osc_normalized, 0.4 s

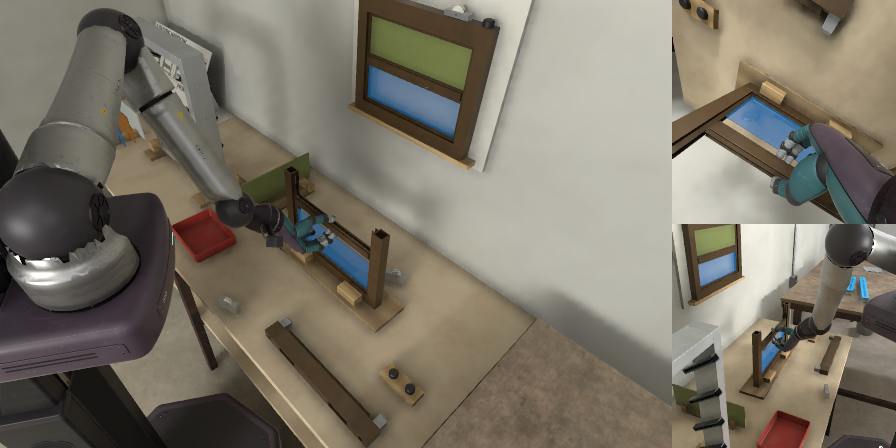R 449 260 161, 95 32 -7, -3 -11 -99, 23, tips 14 25 124, 23 65 124, 5 60 126, -10 43 56, -22 42 51. Camera 316 -446 845, 15 72 -68, 98 -20 0

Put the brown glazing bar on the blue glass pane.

[-0.004, -0.003, -0.001, 0.000, 0.000, 0.000, 0.45, 0.000, -0.008, 0.001, 0.001, 0.013, 0.001, 0.000, 0.020, 0.000, 0.000, 0.000, 0.000, 0.000, 0.000, 0.000]
